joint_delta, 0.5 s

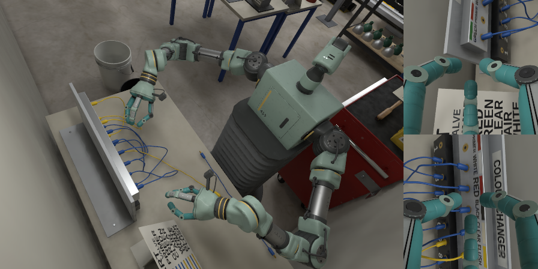R joints 57 59 -39 109 100 -68 76, 590 -239 281, 63 56 -54, 78 -45 44, 26, tips 0 -21 146, 18 11 147, -18 11 147. L joints 68 39 -50 104 93 -68 90, 614 81 295, 52 -69 -50, -85 -41 -32, 26, tips 0 21 147, 18 -10 146, -18 -11 147. Torso joints 361. Base. Camera 787 237 1018, -44 -35 -83, -81 55 20

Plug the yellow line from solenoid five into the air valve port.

R502498498501498498504501t500500500i501500500m500500499 L498503501500502501497501t500501500i500500500m500500500 B500499500
